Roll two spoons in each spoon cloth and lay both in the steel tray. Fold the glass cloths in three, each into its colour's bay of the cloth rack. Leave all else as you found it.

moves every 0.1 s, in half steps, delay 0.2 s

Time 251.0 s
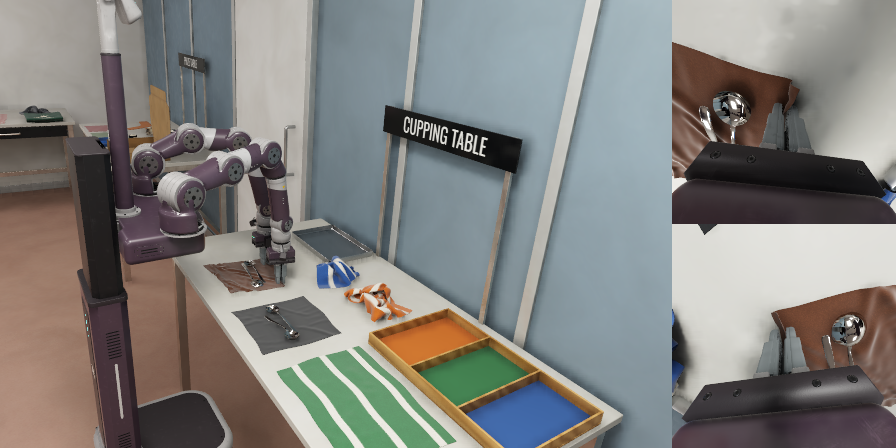C521 R458723668500600500407500464003e444599652 L440723705500600500588500548002e415601697

R497500498500500500495
L498500499500500500495
R497500498 L498500499
hold
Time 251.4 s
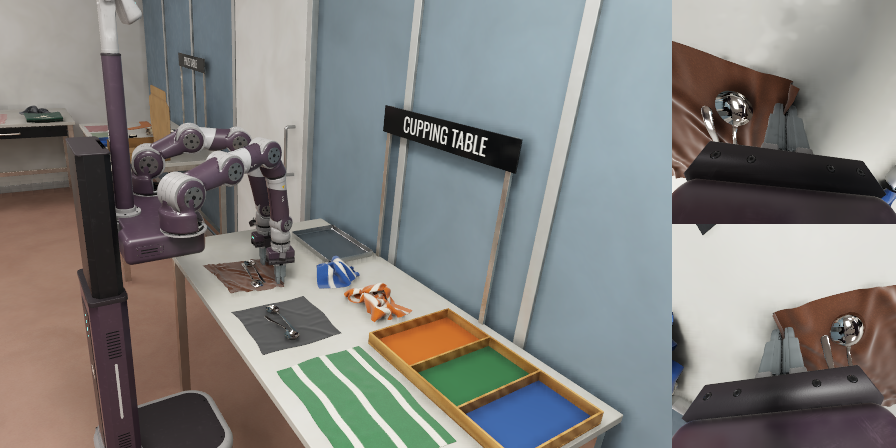C521 R458723668500600500407500464002e444599652 L439723705500600500588500548005e415600697

R498500499
hold
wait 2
R497494498 L496494499
R493486495 L492488497
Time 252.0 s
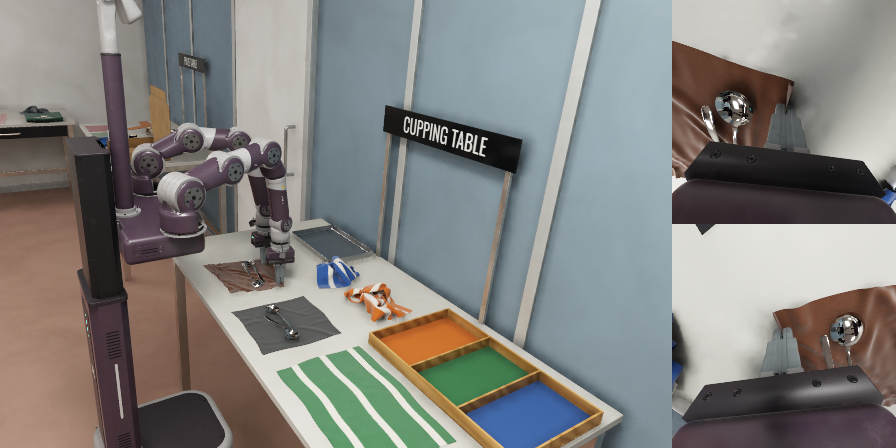C521 R458723668500600500407500464002e444599652 L439723705500600500588500548002e415600697

R489476495 L489478495
R487472494 L486474492
R481474492 L484474491
R478478490 L482476490
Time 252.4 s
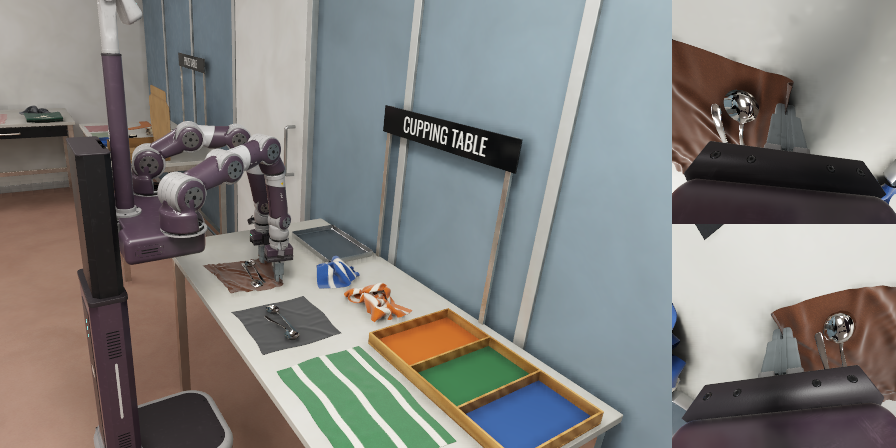C521 R456719667500600500407500464002e443594651 L437719704500600500588500548002e414596696

R474482489 L479480488
R472486488 L476484486
R470490487 L473488486
R469496485 L471492485
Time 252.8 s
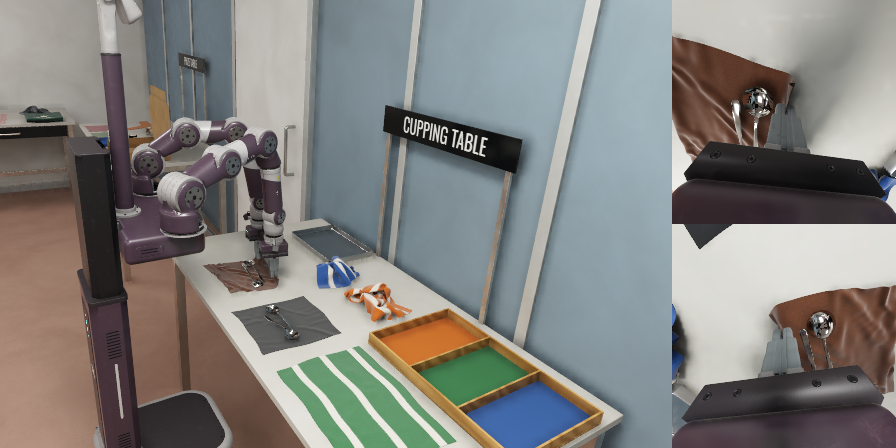C521 R450715664500600500407500464002e440590651 L433715702500600500588500548002e413591695

R469500485 L473496483
R469504485 L474500484
R470506487 L473504486
R472508488 L473506486
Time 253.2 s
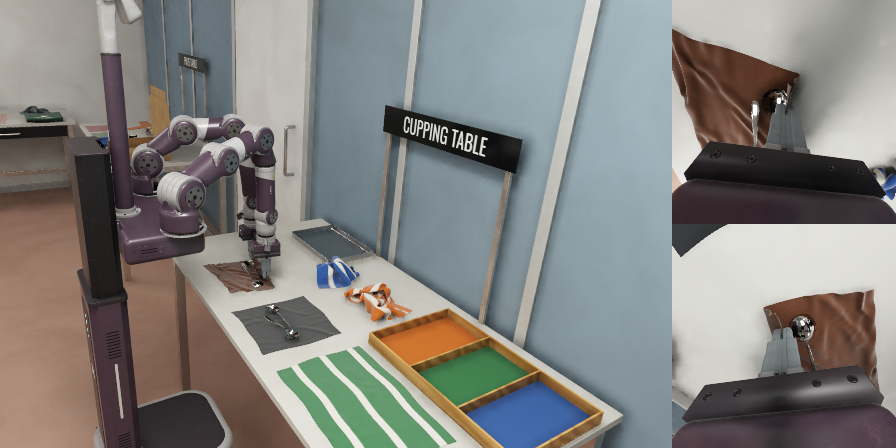C521 R444715661500600500407500464002e438589653 L427714698500600500588500548002e412589693

R475508490 L475506487
R479506492 L480504491
R483504493 L486504492
R487502494 L489502495
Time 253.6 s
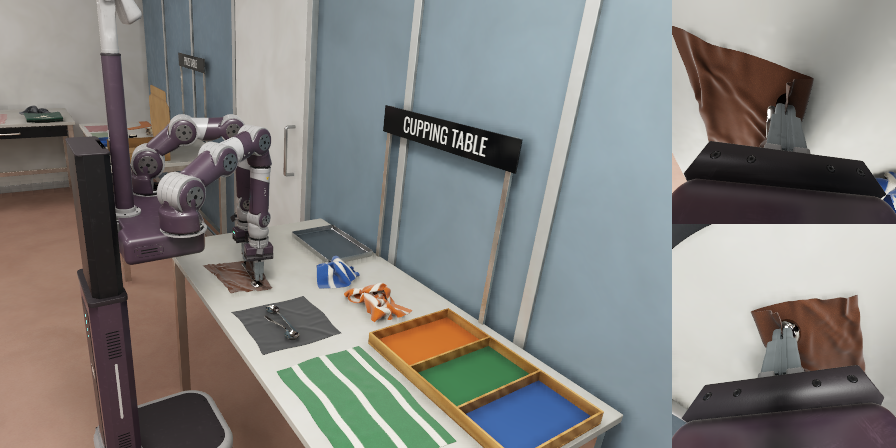C521 R438717659500600500406500465002e435590655 L422716696500600500588500548002e411589692

hold
L498500499
hold
hold
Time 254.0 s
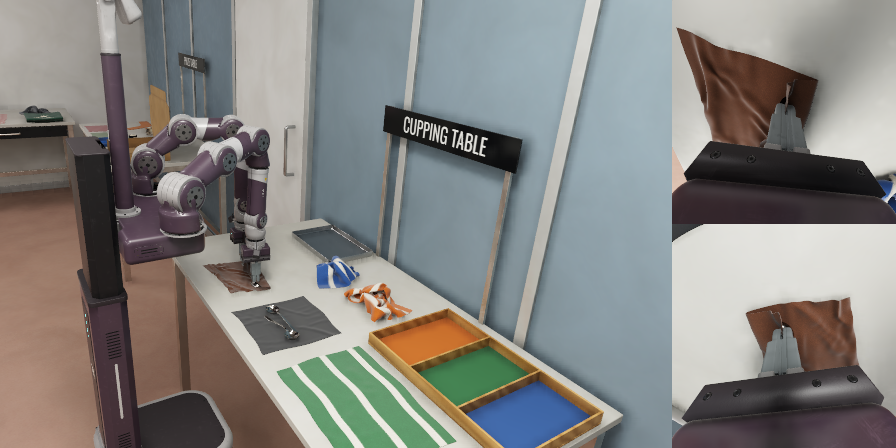C521 R437717659500600500407500464002e435590655 L421716695500600500587500548002e411590692

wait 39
R493500495 L492500497
R487502494500500500515e500502503 L489500495500500500514e492502497
R486502492500500500506e494504508 L487500494500500500508e487502494
R484502491500502500506e495504507 L487498494500500500518e489502495
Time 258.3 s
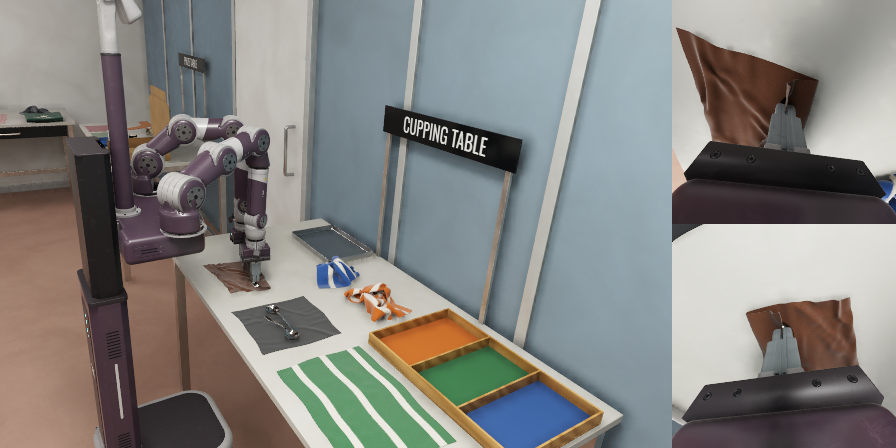C521 R436718658499600500407499464002e434591656 L420717695500600500588500548002e411590692

R484502491e495504507 L487498494e489500495
R486500492500500500510 L487500494500500500506e492504497
R486500492e498500503 L486500492e487502494
R483502493 L484498491e487500491
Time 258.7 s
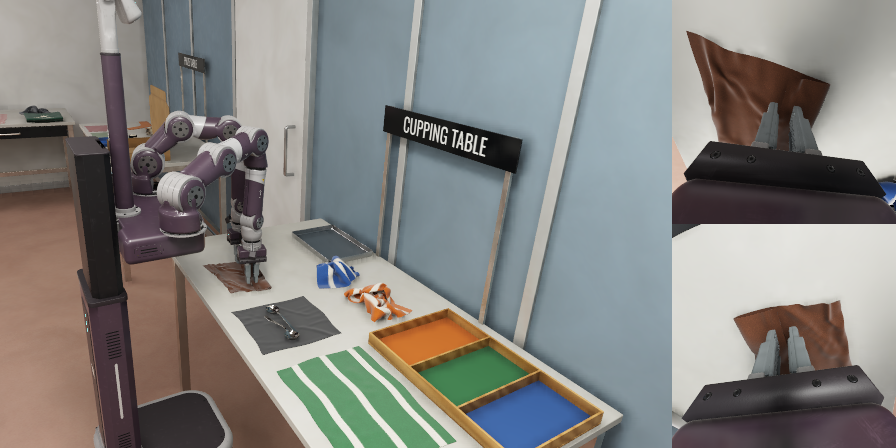C521 R433718657499600500406499465026e433591657 L418717694500600500588500548026e408590691

R478502490 L481498489
R476500488 L476500488
R476496488e493502503 L474498489e502498497
R478494490e487498505 L474496489e504496498
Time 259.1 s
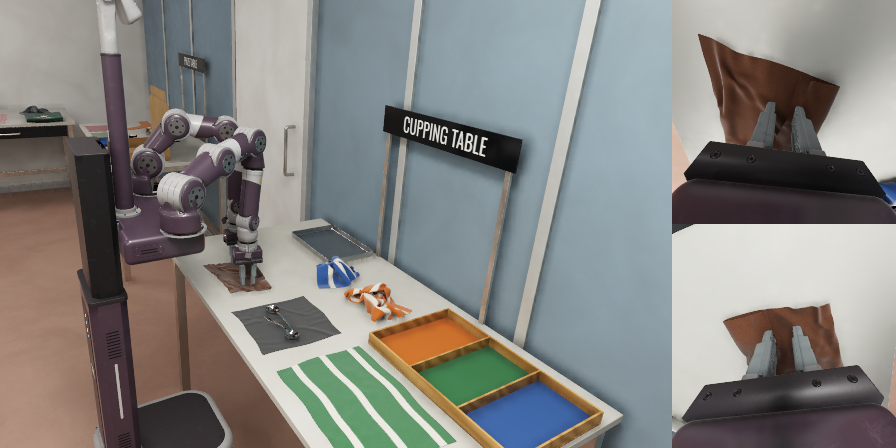C521 R428719655500600500406499465026e430592658 L413717692500600500588500548026e406590689

R480488493e485492504 L478492490e499492494
R483482496e486484500 L481486489e495488494
R486478495e488478499 L482482490e493484495
R488476496 L484480491
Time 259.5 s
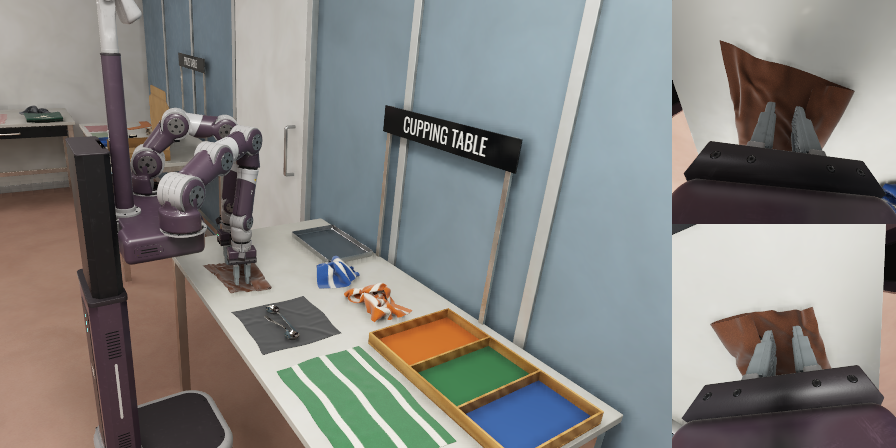C521 R424716653500600500406500465026e427590659 L408715689500600500588500548026e406588689

R491478499 L486482492
R492484497 L489486495
R492486497 L491490496
R494490498 L493492495
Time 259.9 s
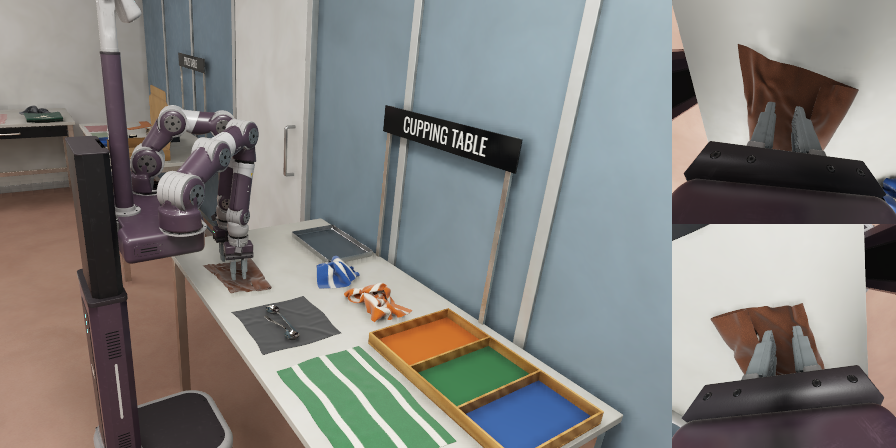C521 R422712653500600500406500465026e425585658 L406712688500600500587500548026e404585688

R497494498
hold
L498498499
hold
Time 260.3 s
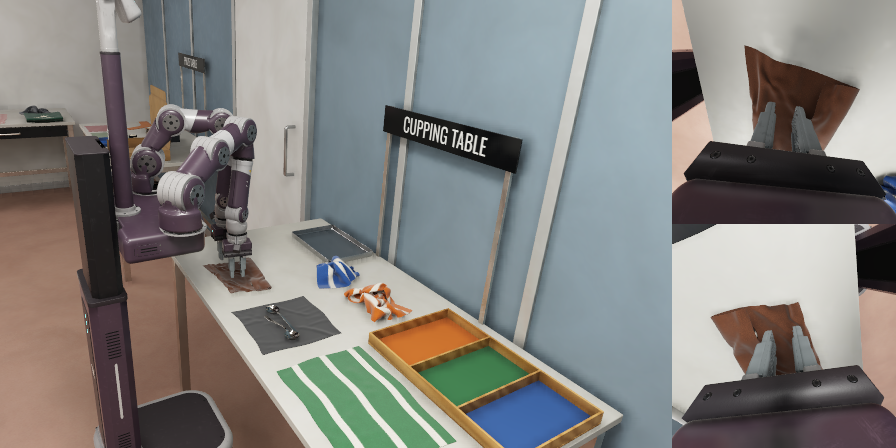C521 R422711653499600500406499465026e424584658 L405711688500600500588500548026e404584687

R497500500501498498500 L497498498
R493500500501494498500 L488500496500498500500
R488502499500490500500 L480502493500496500500
R491502499500492500500 L483500493500496500500e492502494
R496500499500496500500e498502499 Le479500492
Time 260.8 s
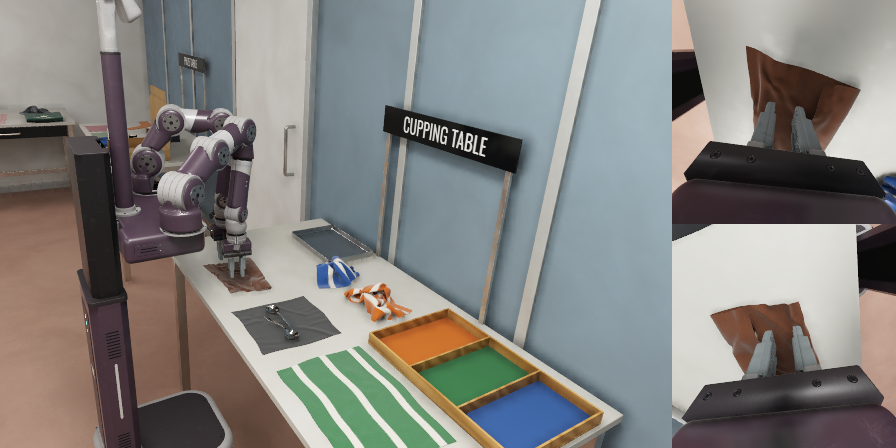C521 R420711653500600500408500461026e423584659 L403711687500600500587500550026e403584687

Re502498501 Le471500492
R498498499500498500503e503500502 L497500498500500500503e473502493
R491504499500488500500 L479504495500494500500e483504493
R483508500500478500497 L461506490500490500496e491508496
